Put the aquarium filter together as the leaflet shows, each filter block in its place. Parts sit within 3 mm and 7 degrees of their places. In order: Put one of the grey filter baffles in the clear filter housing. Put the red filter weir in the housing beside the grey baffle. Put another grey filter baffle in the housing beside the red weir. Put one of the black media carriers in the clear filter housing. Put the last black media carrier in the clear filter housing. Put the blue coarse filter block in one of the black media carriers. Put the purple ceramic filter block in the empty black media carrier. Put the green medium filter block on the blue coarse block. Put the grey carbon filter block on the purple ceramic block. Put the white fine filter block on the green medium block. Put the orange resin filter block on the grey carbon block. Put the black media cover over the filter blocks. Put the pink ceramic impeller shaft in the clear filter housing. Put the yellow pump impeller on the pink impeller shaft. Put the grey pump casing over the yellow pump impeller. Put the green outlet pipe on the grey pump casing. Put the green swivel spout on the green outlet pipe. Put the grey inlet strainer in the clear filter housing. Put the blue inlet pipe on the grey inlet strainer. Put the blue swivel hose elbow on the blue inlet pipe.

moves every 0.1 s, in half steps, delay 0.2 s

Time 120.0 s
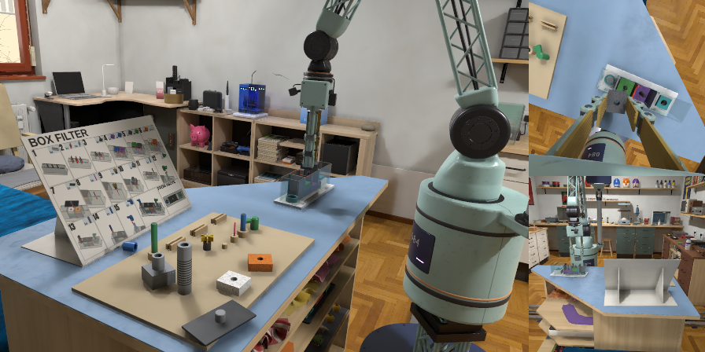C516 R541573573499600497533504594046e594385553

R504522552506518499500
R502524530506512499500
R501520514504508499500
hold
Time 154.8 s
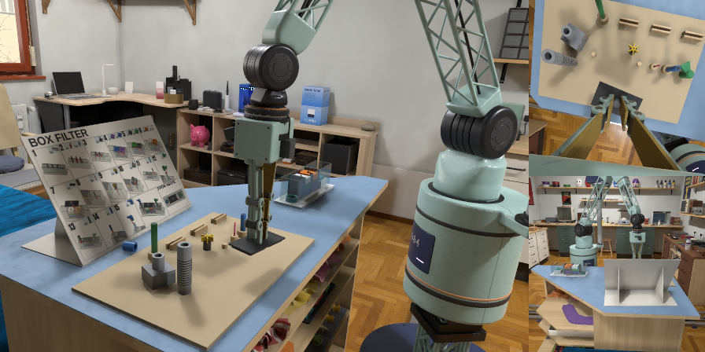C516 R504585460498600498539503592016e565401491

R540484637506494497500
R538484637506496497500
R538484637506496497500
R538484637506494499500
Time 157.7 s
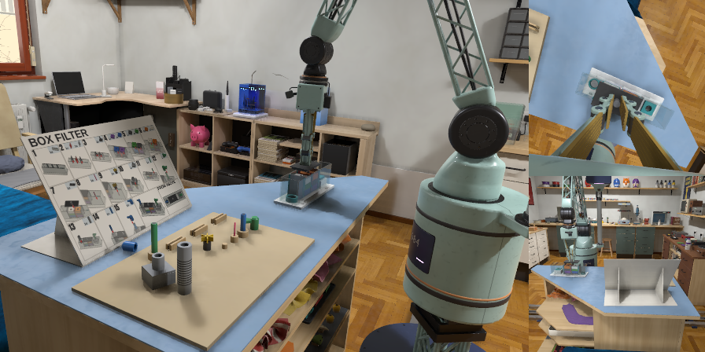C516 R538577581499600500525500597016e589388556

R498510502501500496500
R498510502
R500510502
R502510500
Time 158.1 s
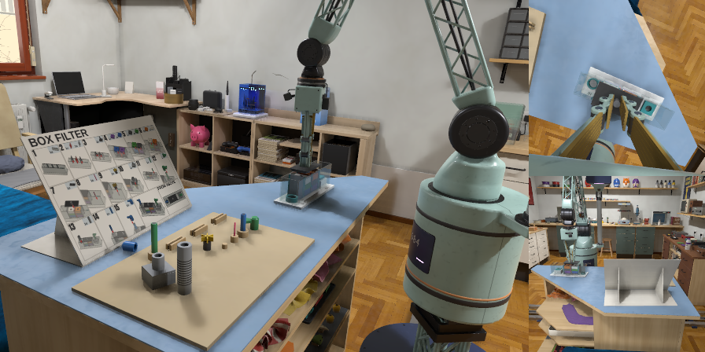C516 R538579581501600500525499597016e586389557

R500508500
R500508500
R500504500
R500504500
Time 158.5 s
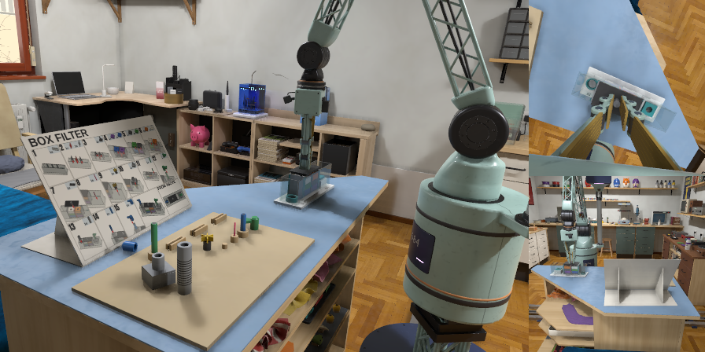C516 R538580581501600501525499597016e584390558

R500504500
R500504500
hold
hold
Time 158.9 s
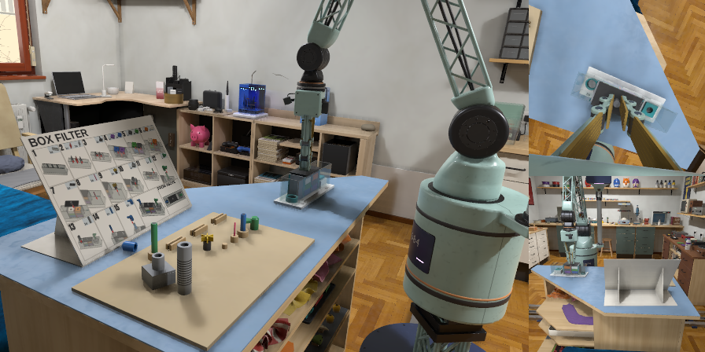C516 R538581581501600501525499597016e583390558

hold
R500500500500500500524
hold
hold
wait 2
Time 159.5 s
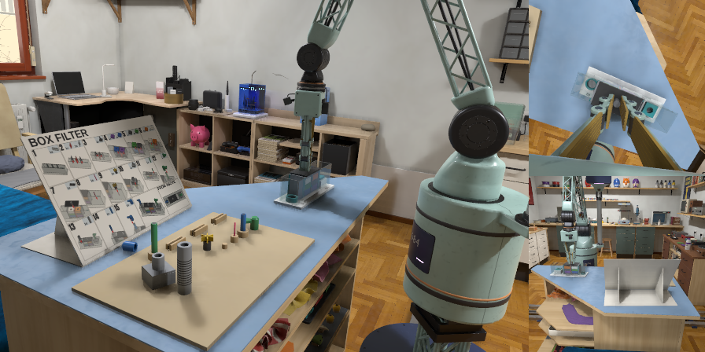C516 R538581581501600501525499597028e583390558

hold
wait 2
R500486500
R500470498
R497454493
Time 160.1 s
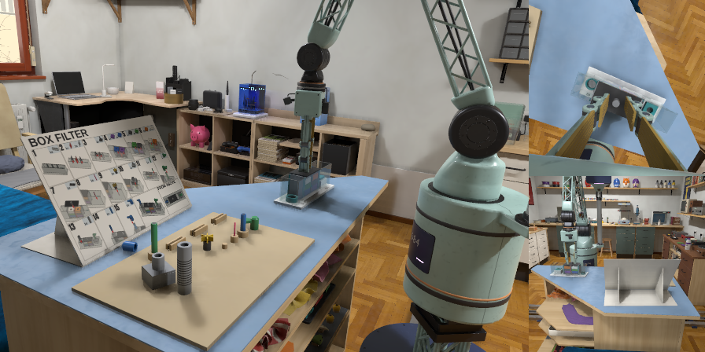C516 R538581581501600500525499597040e584390558

R488454482500498500500
R475464454500496498500
R459480424500494498500
R448496406500492500500
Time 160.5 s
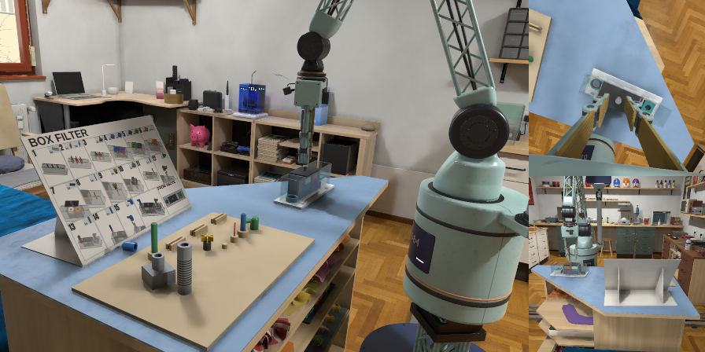C516 R536572577501600501523499597040e591386552

R447502400498490500500
R446508398496490501500
R446510398494492501500
R446510398494492503500
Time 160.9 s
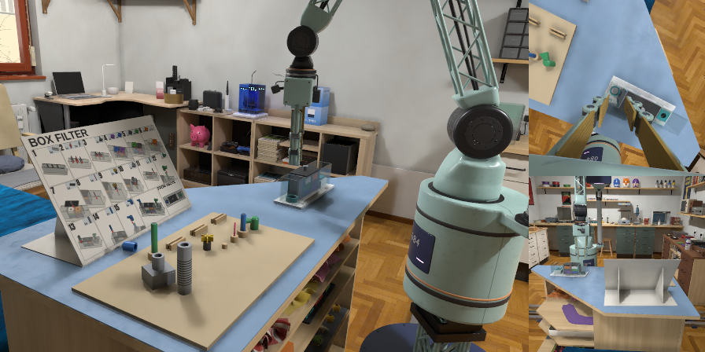C516 R525571557502600503517497598040e585387541

R444508399494490503500
R444508397494490503500
R444510399494490501500
R446510398494490501500
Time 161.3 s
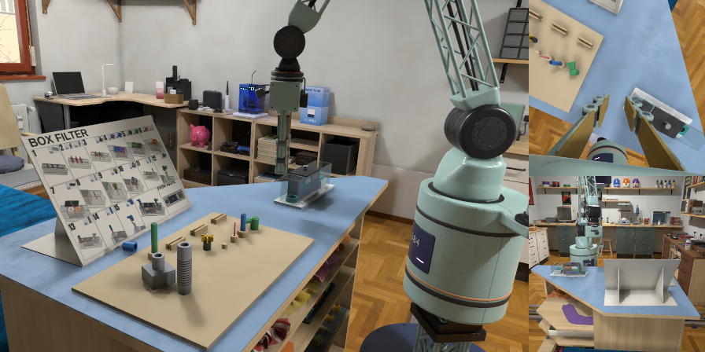C516 R514573537501600503511497599040e578389531

R446510398493490503500
R446510398493490503500
R446510398494490503500
R446510398494492501500
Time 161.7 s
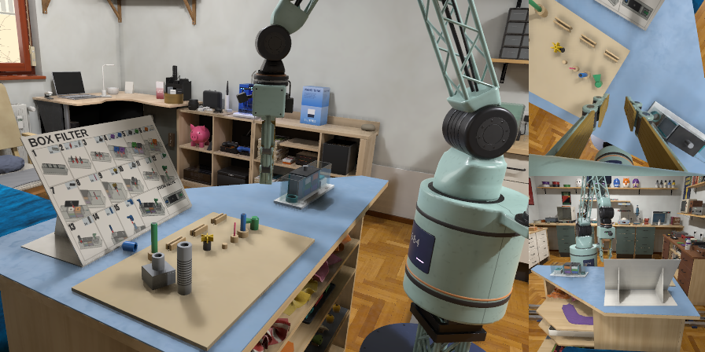C516 R502575514501600502504498600040e570393520

R447510400494492503500
R448514406494492503500
R453518413494492503500
R462522430494494501500
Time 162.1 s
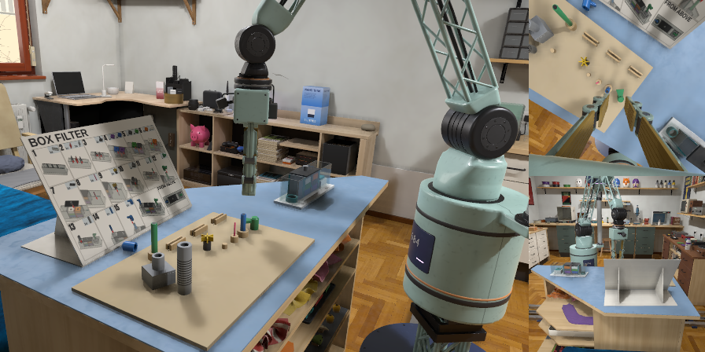C516 R493576496501600502499498600040e563398510

R472524448496496501500
R484522470496496503500
R491520483
hold
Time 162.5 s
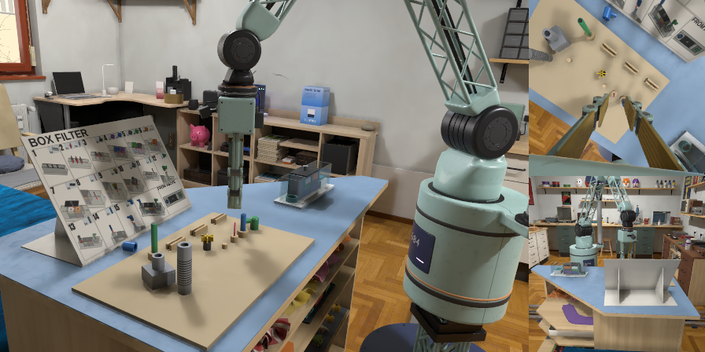C516 R486581485501600502495499600040e557404503

R500506498
hold
hold
hold
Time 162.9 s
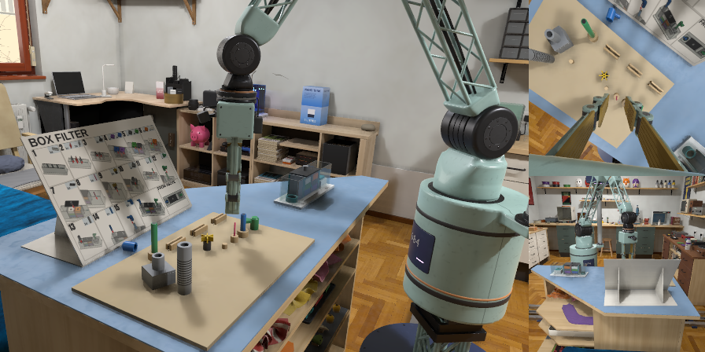C516 R486582484500600500495500600040e556404503

R500508502500500500484
R498518502
R498524502
R500522502
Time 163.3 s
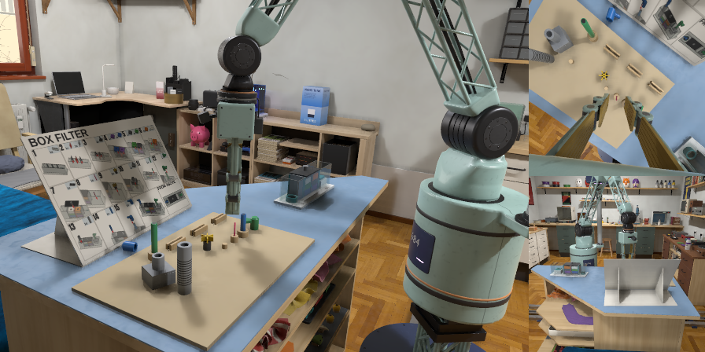C516 R486584485500600500495500600029e555405503

R500522502
R500522502
R500526500
R500528500
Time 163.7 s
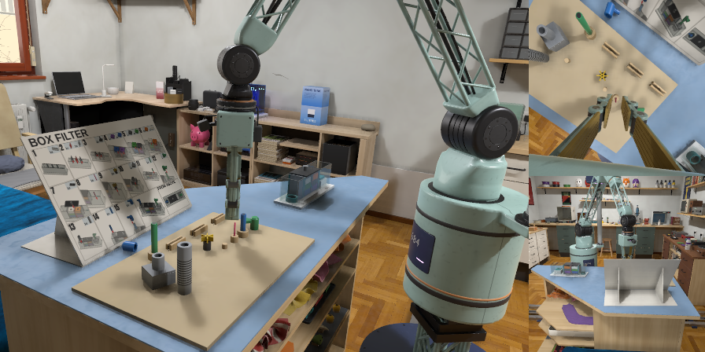C516 R486589485500600500495500600024e552407502

R500526500
R502518500
R500508500
R500504500
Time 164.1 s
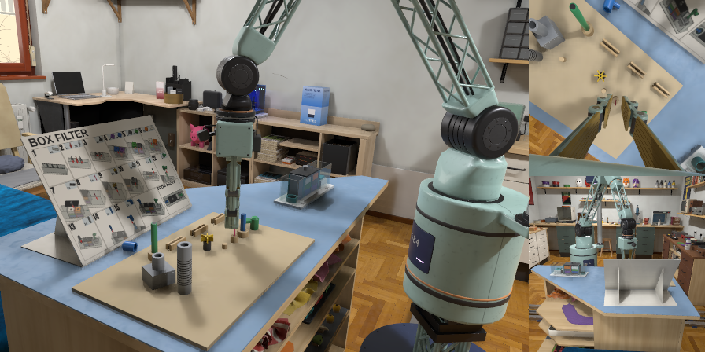C516 R486594485500600500495500600024e548410501

hold
hold
hold
R500500500500500500476
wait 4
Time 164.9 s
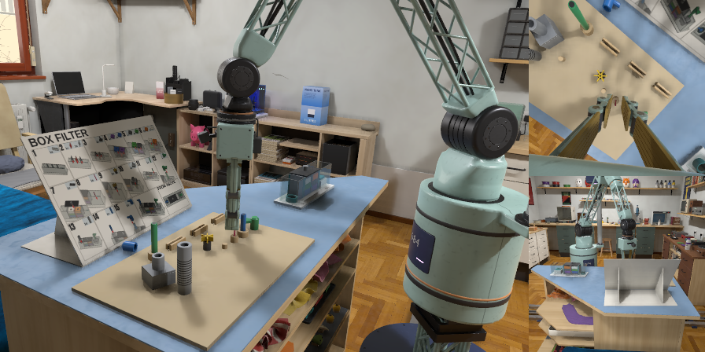C516 R486594485500600500495500600024e548410501

hold
hold
hold
hold
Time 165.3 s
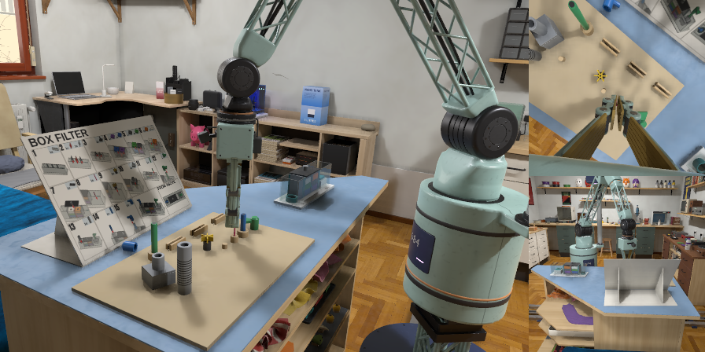C516 R486594485500600500495500600003e548410501

hold
R500486500
R500472500
R500456500
R501448504500502500500
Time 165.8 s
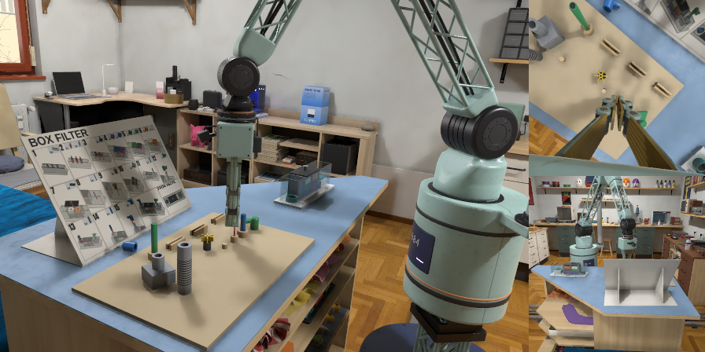C516 R486591485499600500495500600002e550408502

R507428513500506498500
R513414528500508498500
R528412550500510498500
R537426568500512498500
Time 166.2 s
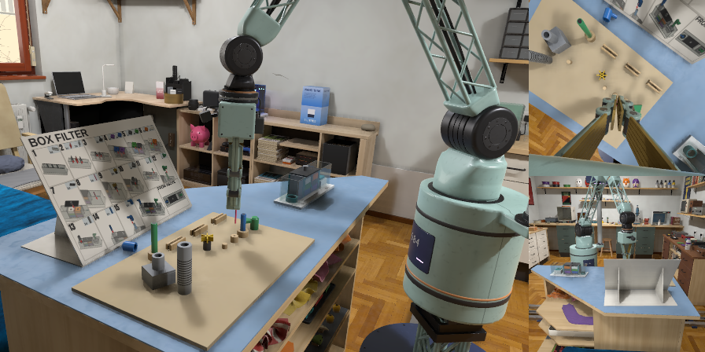C516 R487577488499600500498500600002e560401506

R546442583502512498500
R550456592502512498500
R551468598504512497500
R554476602504512497500
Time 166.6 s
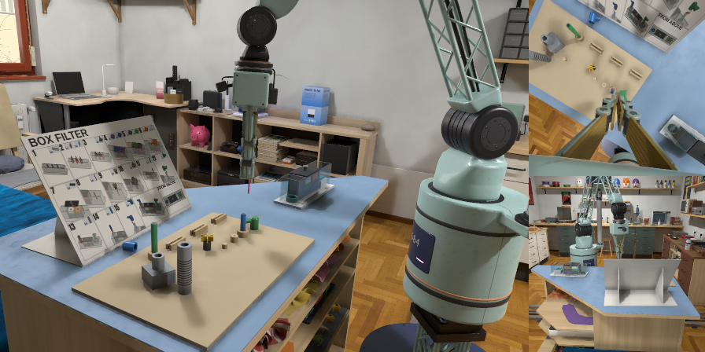C516 R496564503498600498506502600002e575391516

R554486602503514495500
R554492602504514497500
R554496602506514497500
R556498601506512497500
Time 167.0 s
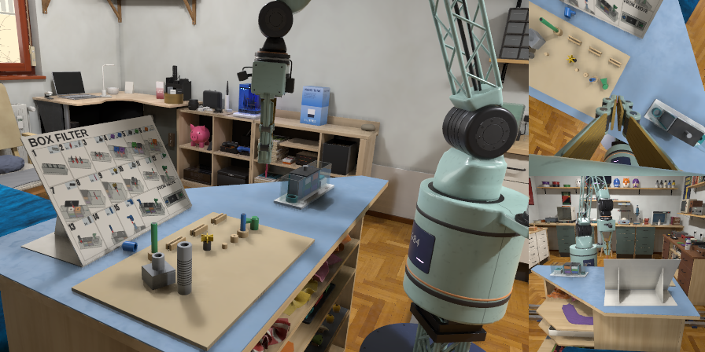C516 R508561526498600498517503599002e585386527

R556502603506512497500
R556506603504514497500
R556508601506514497500
R556506601506514497500
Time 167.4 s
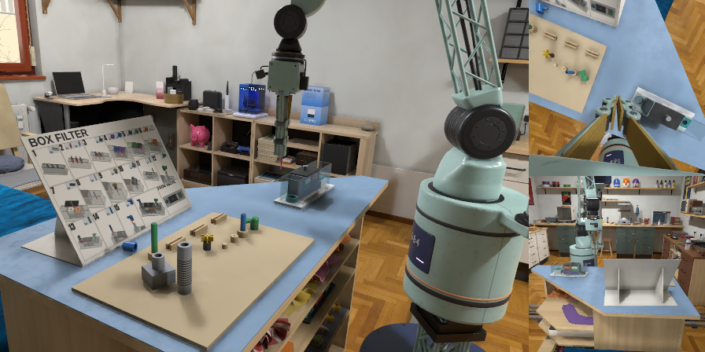C516 R519561547498600497526503597002e592384536

R556506601506512497500
R556508603506512497500
R554508602506512497500
R556508601507514497500
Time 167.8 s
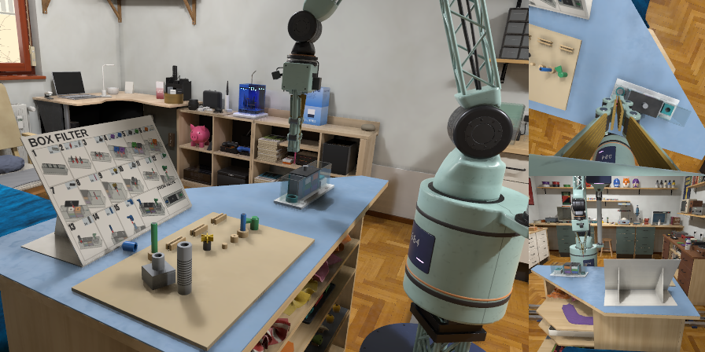C516 R529562565498600497533503594002e597383544

R556508603507514497500
R556510603506512497500
R556510601505512495500
R553514598505512495500
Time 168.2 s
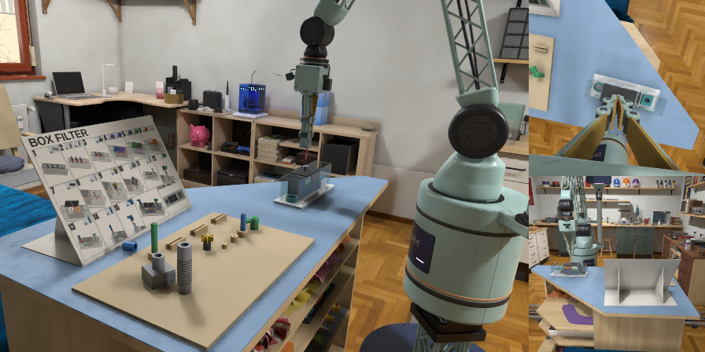C516 R541564588498600497542503591002e601383554

R547520587506510497500
R540528572506508497500
R525538544507506497500
R512546522
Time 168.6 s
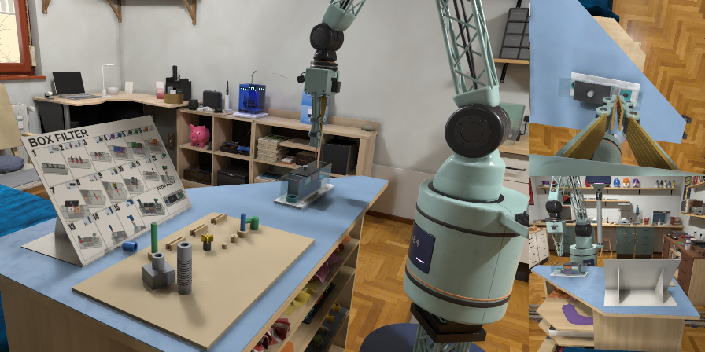C516 R549567603498600497548503588002e602384564

R503552507
R502550502
R500540500
R500526498
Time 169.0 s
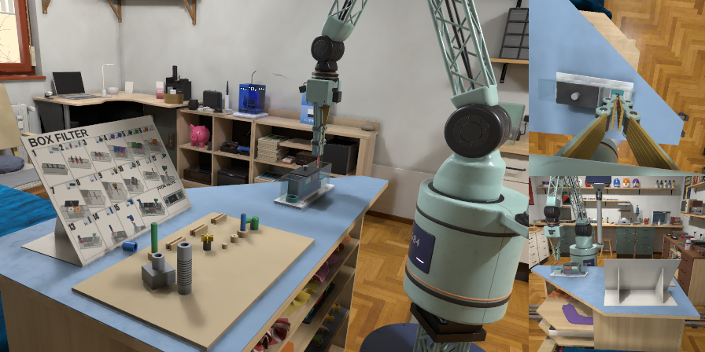C516 R551577606500600500549500587002e595389570

R500512500
hold
hold
hold
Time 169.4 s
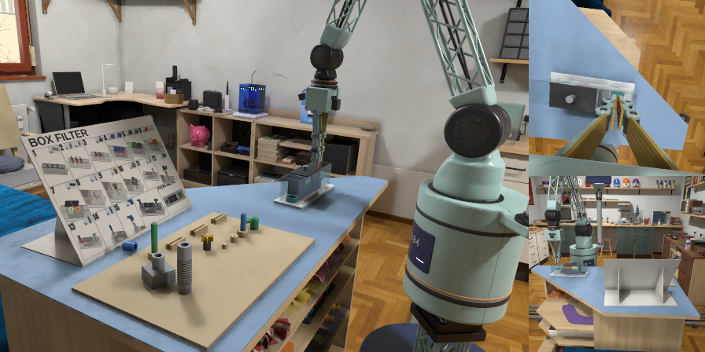C516 R551580606499600501549500587002e592390572

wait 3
R500502500
R502506500500502498500
R502510500
R502512500
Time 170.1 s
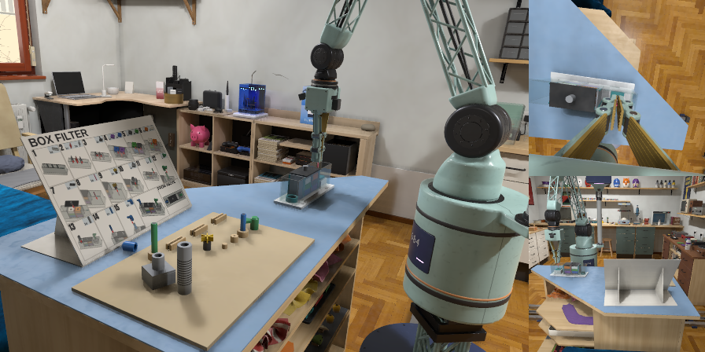C516 R551581606500600500549500587002e592390572

R502512500502500500500
R502512500
R500510500
R500510500
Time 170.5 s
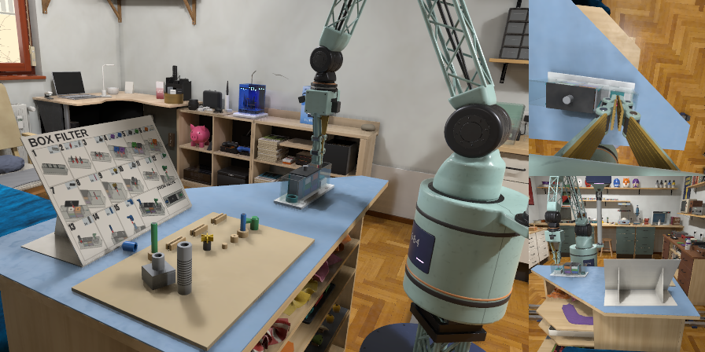C516 R551584606501600501550499587002e590392574

R500510500
R500512500
R498512500
R498512500
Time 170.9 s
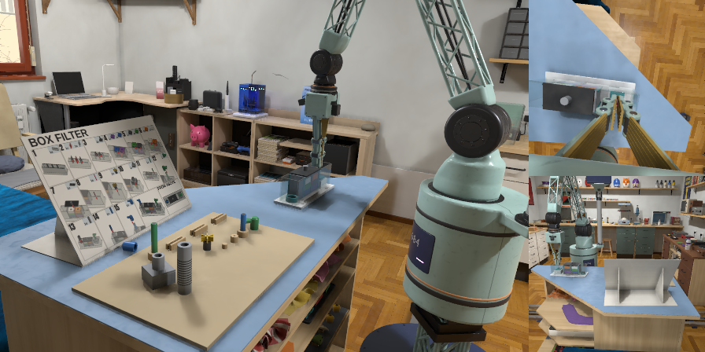C516 R551586606501600501550499587002e588393575

R500510500
R502510500
R500512500
R500512500
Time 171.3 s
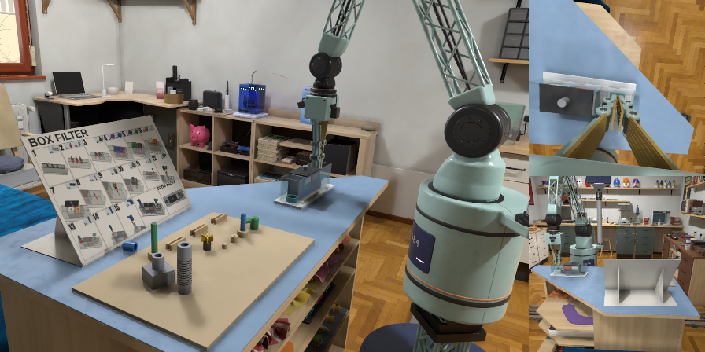C516 R551588606501600501550499587002e586394577

R500512500
R500510500
R500512500
R500510500
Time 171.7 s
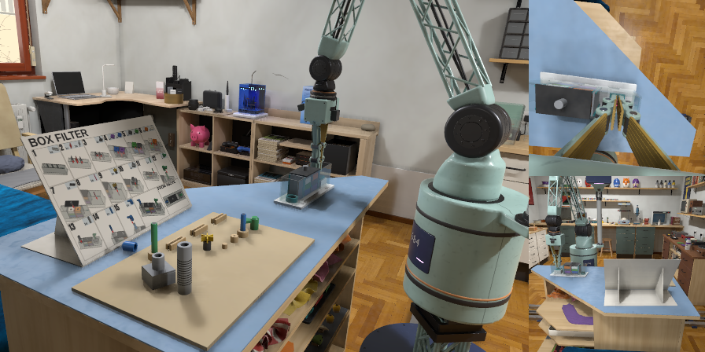C516 R551590606500600501550499587002e584395578

R500510500
R502508500
R502506500
R500504500
